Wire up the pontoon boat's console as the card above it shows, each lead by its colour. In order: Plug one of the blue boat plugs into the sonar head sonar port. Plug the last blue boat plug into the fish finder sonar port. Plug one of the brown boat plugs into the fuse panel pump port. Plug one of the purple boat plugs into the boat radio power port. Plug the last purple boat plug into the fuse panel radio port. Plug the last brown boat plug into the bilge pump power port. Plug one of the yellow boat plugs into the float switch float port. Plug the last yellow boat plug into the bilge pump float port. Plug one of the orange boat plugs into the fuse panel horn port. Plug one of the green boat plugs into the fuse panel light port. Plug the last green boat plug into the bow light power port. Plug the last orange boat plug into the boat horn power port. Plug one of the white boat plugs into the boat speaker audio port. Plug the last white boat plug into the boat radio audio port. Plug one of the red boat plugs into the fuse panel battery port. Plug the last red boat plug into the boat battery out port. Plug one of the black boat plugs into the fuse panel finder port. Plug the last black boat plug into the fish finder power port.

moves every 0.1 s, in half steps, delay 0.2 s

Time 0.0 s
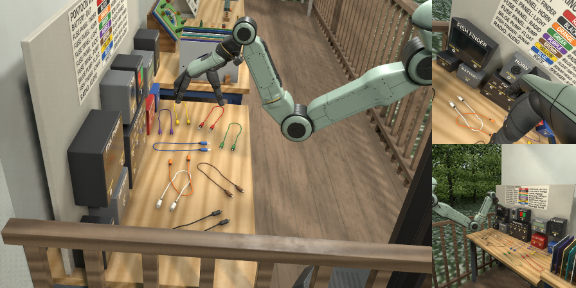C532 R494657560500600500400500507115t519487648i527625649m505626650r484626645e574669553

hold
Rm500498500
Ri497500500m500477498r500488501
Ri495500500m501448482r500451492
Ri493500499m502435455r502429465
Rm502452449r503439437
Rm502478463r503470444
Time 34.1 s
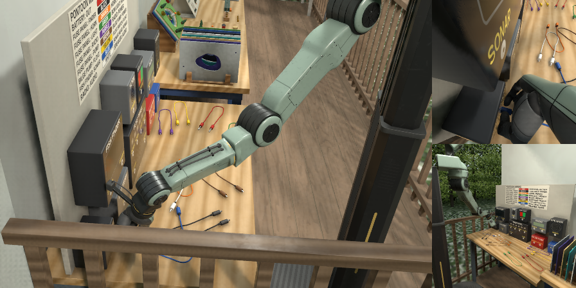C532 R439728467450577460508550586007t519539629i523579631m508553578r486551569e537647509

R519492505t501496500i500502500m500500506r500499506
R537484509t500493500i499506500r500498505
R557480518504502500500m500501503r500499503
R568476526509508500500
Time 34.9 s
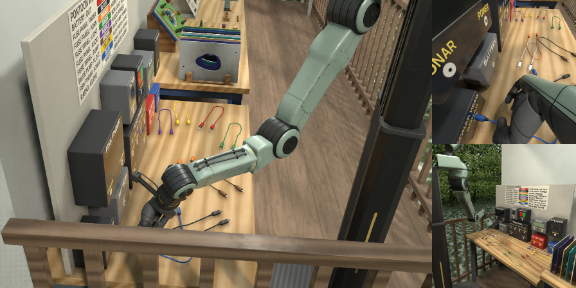C532 R458722476448580470515543589021t522528629i522585631m508553590r486549579e553661516

R577498571523524496500
R576500577523524496500
R576506577522522494500
R578514576522522494500
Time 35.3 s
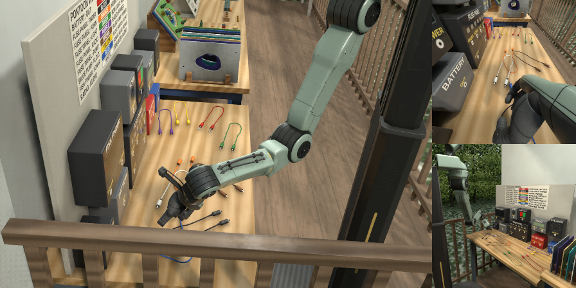C532 R476720492446584493531528591021t522528629i522585631m508553590r486549579e564668521

R562526561519520496500
R542536541515514494500
R523530524510510494500
R510516510
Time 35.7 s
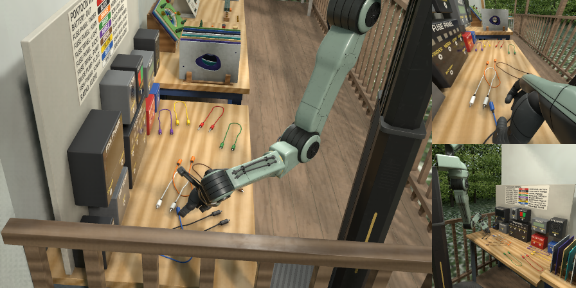C532 R490723506449585510543515589021t522528629i522585631m508553590r486549579e573672528

R505504504502502499500
hold
R500500500
hold
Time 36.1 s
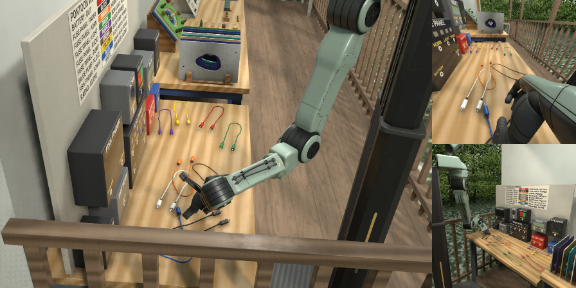C532 R493728509451586517548510587021t522528629i522585631m508553590r486549579e573673528

R498500501
R489506509502504499500
R473514518504506495500
R464518523505508493500
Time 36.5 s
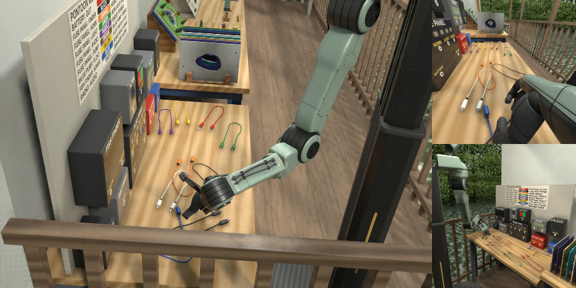C532 R493728510452586517548510587021t522528629i522585631m508553590r486549579e573673528

R463518524508508493500
R465520524508508493500
R464520523506508494500
R475522517502504496500
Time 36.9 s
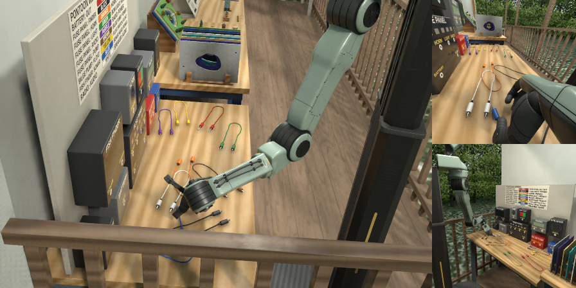C532 R485732515457587525554503584021t522528629i522585631m508553590r486549579e565669525

R492524509
R500518504500500500500
R501512502t500501500i500499500
R501508502t501504500i501496500
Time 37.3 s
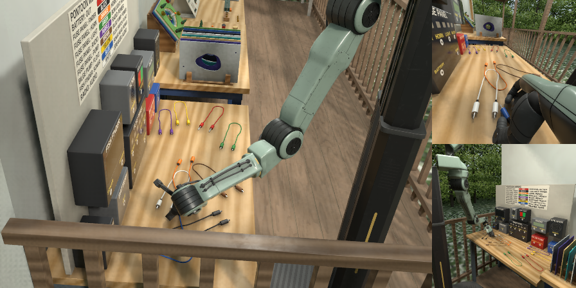C532 R481737518460587527556500583021t522528629i522585631m508553590r486549579e558666522

R498504501t501505500i501495500
R498504501i501495500
Rt500502500i500495500
R502502499i500495500
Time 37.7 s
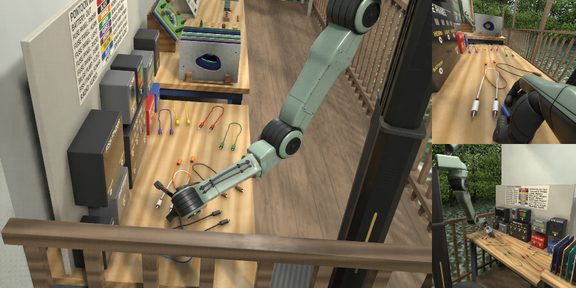C532 R481739519460587528556500583016t522532629i523581631m508553590r486549579e557665522

Rt499502500i500495500
Rt499503500i500495500
Rt499504500i500495500
Ri500495500
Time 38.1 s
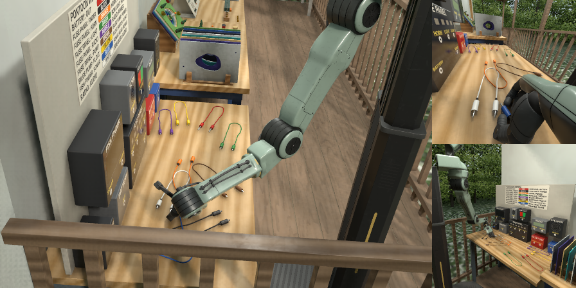C532 R481739518460587527556500583011t523534629i524575631m508553590r486549579e557665522

Rt499499500i500499500
Rt500501499i501498499m500500499r500500499
Rt500504498i501497497m500499496r500500496
Rt500505498i501495497
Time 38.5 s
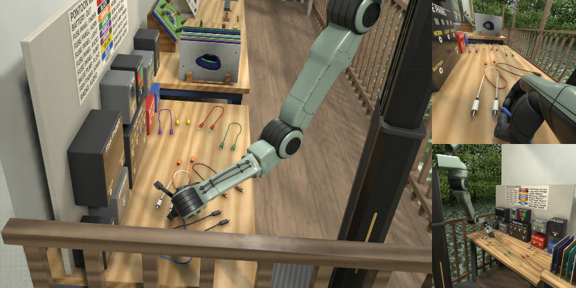C532 R481739518460587527556500583007t523536629i524571631m508553590r486549579e557665522

Rm500500496r500500496
Rt500504499i500496499m500500496r500500497
Ri500497500m500500496r500500497
R500498500t500505499i500496499m500500496r500501497
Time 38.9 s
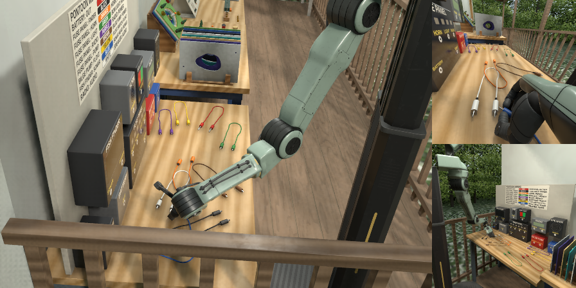C532 R481739518460587527556500583003t523539627i525568629m508552585r487549575e557665522

R500496500m500500496r500501497
Rt501507498i501494498m500500496r500501497
R499498503m500500496r500501497
R499500503i501494498m500501497r500501497
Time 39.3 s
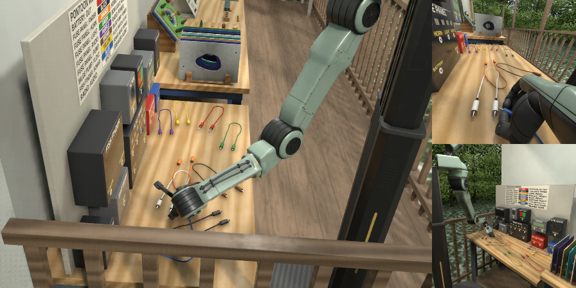C532 R481739518460587527556500583001t522540628i525568629m508552580r486550571e557665522

R500504500i501493497r500501498
Rt500506498m500501499r500501499
Rt500507498i501492497r500501499
Rt501509497i502491496
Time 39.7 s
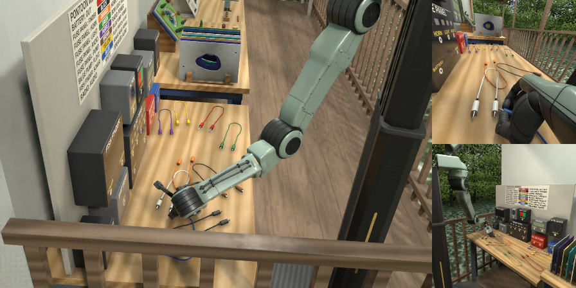C532 R481739519460587528556500583000t523541627i525567630m508553577r486551568e557665522

Rt501510496i502489495
Rt501512495i502487493
Rt502514494i503486492
Rt502515493i503485491
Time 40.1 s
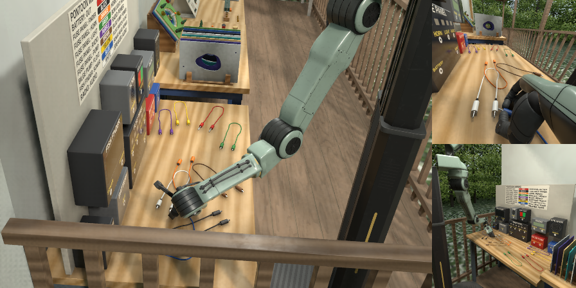C532 R481739519460587527556500583000t523541628i525567631m508554576r486552567e557665522

R500500500
hold
hold
hold
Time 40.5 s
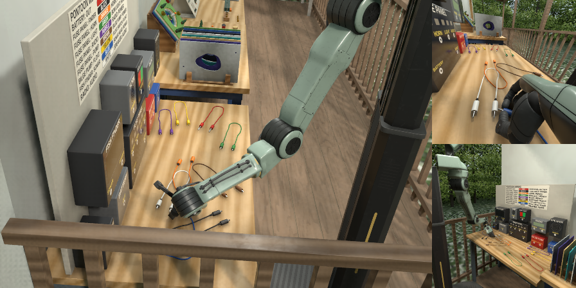C532 R481739519460587527556500583000t523541628i526567631m508554576r486552567e557665522

Rt502512494i501487492
Rt501505498i500495497
Rt500499500i499500500
Ri499501500
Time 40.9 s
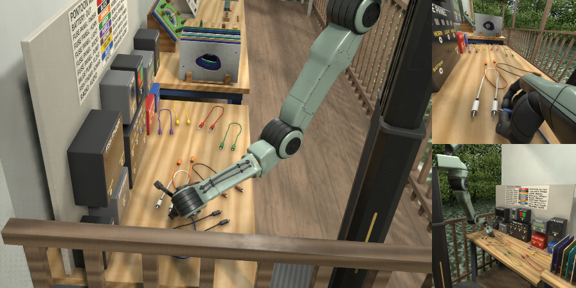C532 R481739519460587527556500583000t522541628i528566631m508554576r486552567e557665522

Rt500499500i500501500
Rt500499500i500501500
Rt501497500i500503500
Rt500493501i499509500m500499503r500499503
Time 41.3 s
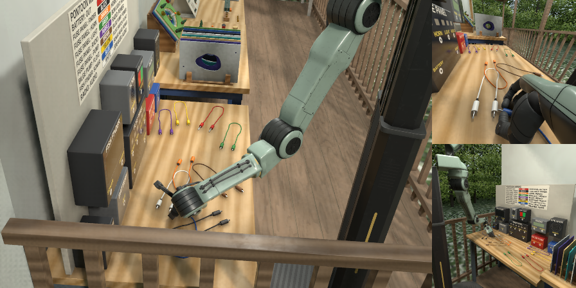C532 R481739519460587527556500583002t522540628i527568631m508554576r486552567e557665522

Rt500492501i498510499m500500507r500497507
Rt500496500i498506499m500500507r500497508
Rt500501500i498501500m499500507r500498508
R508498493t500503500m499500506r500500506
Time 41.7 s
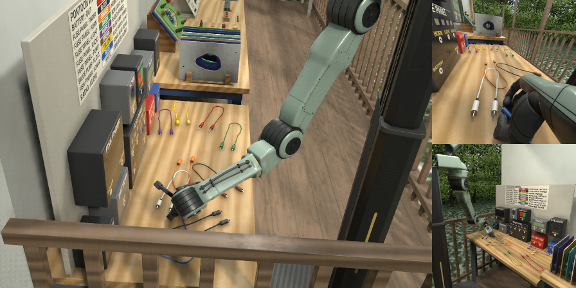C532 R481739519460587527556500583011t523534629i526576631m508553579r487550570e557665522

R516498488t500501500m500499506r500500504
R514500492t500503500i500496500
Rt499504500i500495500m500500502
Ri500495500
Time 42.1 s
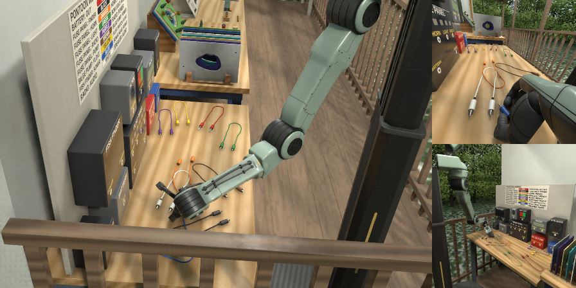C532 R483739517460587527556500583011t523535629i524577631m508552588r487549579e558666522

R500502500t500503500i501495500
Rt500499499i500499499
Rt501501499i501497498m500500497r500500497
Rt500502498m500500496r500500496
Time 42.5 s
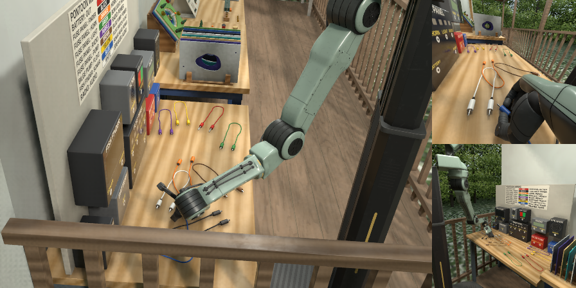C532 R484739517460587527556500583005t522538629i524572631m508552590r487548579e559666522

Rt501504498i501496498
Rt500504499i500496499m500500496r500500497
Rm500500496r500500497
Rt500504499m500500496r500500497
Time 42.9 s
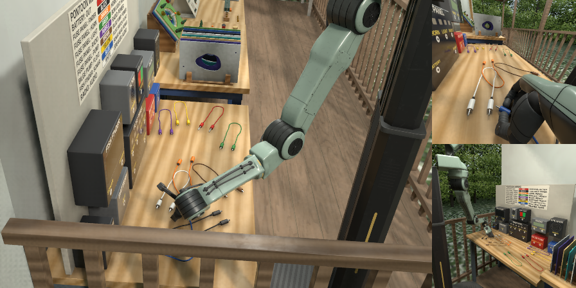C532 R484739517460587527556500583002t523539627i525569629m508553586r487548576e559666522

Ri501496499m500500496r500501497
R500498500t501505498i501495498m500500496r500501497
R500488500t501506498i501494497r500501497
R500472500m500500497r500501497
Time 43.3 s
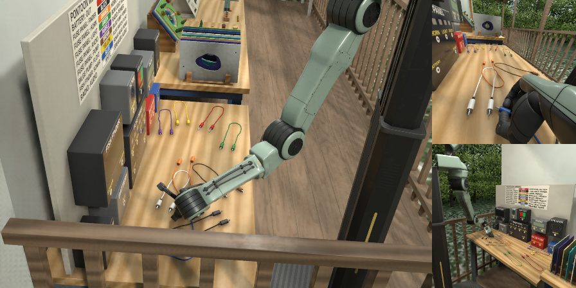C532 R484739517460587527556500583001t522541627i525568630m508553581r487549572e559666522

R496454498498494501500t501507498i501493497m500501497
R491438492497486502500t501508498r500501498
R482424476495480503500i501492497r500502499
R469416458494474506500t502508497
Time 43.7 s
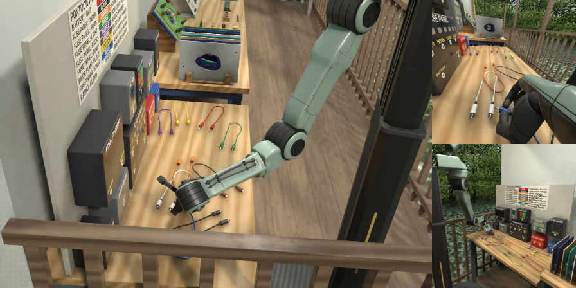C532 R483731516459588525553501585000t522541627i525568630m508553577r486550568e561667523

R459418440494474506500t502508497i502491496
R451426427493474504500i502491495
R446428418493474504500
R447430420493472504500
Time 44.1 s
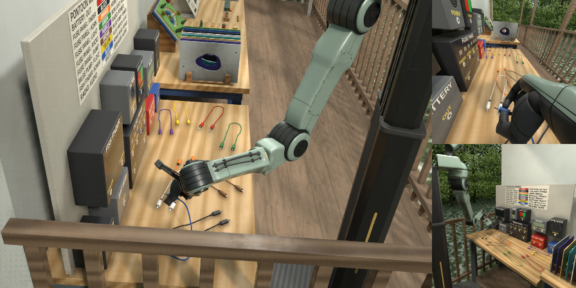C532 R475713505452587512536507593000t522542628i525568631m508554576r486552568e562668523

R444432422490472503500
R439436429490474503500
R438454452492478502500
R440476476494484501500
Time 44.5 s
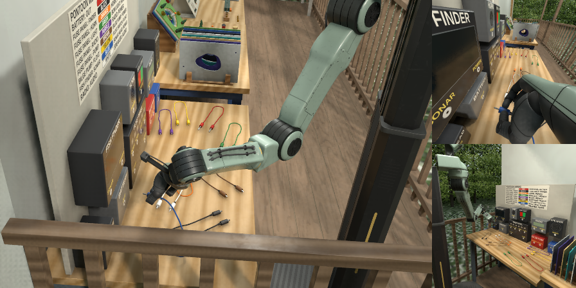C532 R463698486450586496516514598000t522542628i525568631m508554576r486552568e555661514

R457490492497492502500
R479496500
R494498501
hold
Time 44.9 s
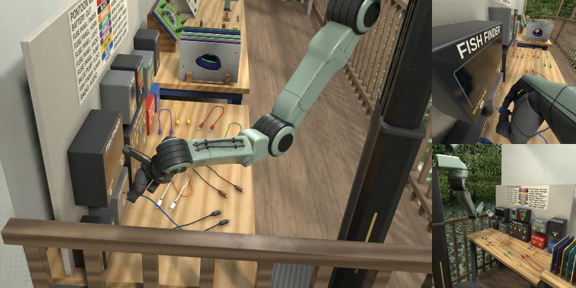C532 R451692481450586489506517598000t522542628i525568631m508554576r486552568e548655510

hold
hold
hold
R491498500499496498500
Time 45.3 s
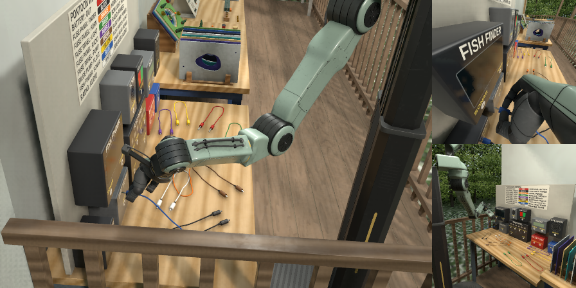C532 R451692481450586488506517598000t522542628i525568631m508554576r486552568e547655510

R484496500499494494500
R479496500501496493500
R478498501499496494500
R482498501
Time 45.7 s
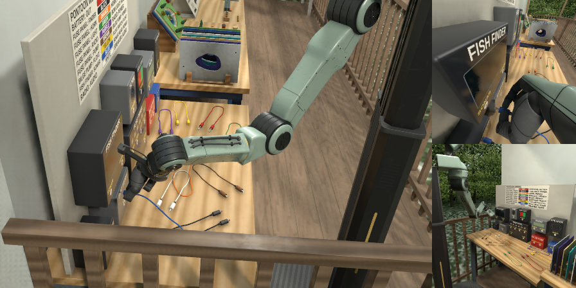C532 R449692481452587487504517598000t522542628i525568631m508554576r486552568e546654510

R488500502
R491498500
R493498499
R494500501
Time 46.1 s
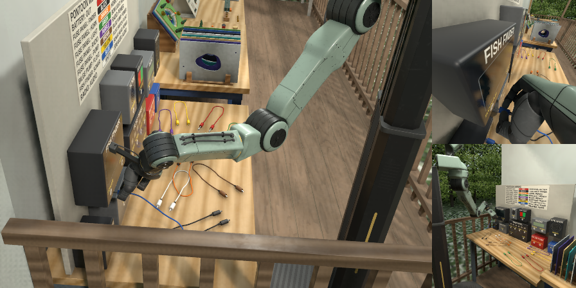C532 R445692481455588486503518598000t522542628i525568631m508554576r486552568e542651509

R494502501
R493500499
R493498499
R494500501
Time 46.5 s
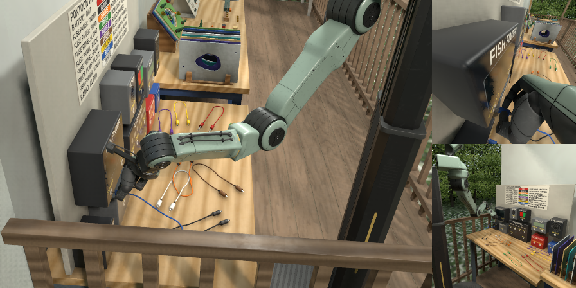C532 R444692481454588486503518598000t522542628i525568631m508554576r486552568e541650509

R496500500
hold
hold
hold
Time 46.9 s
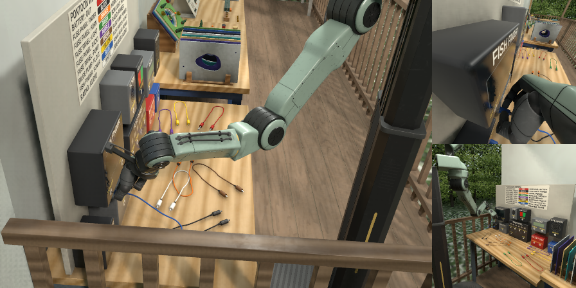C532 R443692481454588486503518598000t522542628i525568631m508554576r486552568e541650509

R497498499501504502500t504514494i503486492m500500501r500499501
R496498498502508503500t505519491i504481488
R494496497500506504500t504519490i501480486
R490496494499504503500t505520489i497479485m500500499r500500499
R490500499
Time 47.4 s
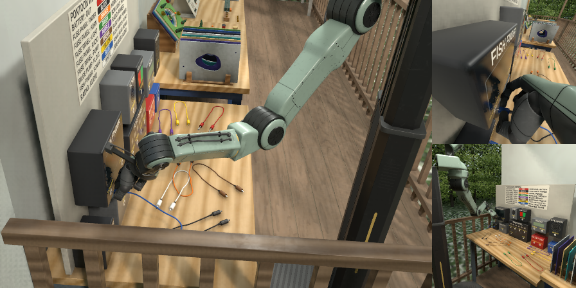C532 R443692481453587488506517598000t522542629i532567632m508554577r487551568e540649508

R488498500i503479486
R487498501
R483498503
R481498499
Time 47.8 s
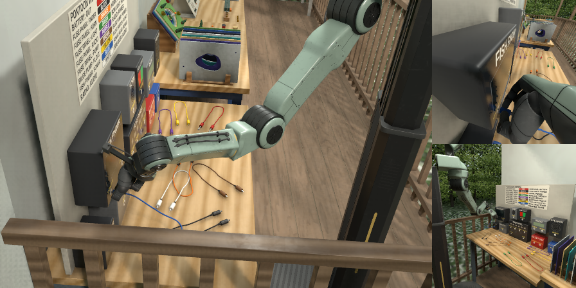C532 R442692480452587489508517598000t521543628i525568632m508554576r486551567e539647507

R481498499
hold
hold
hold
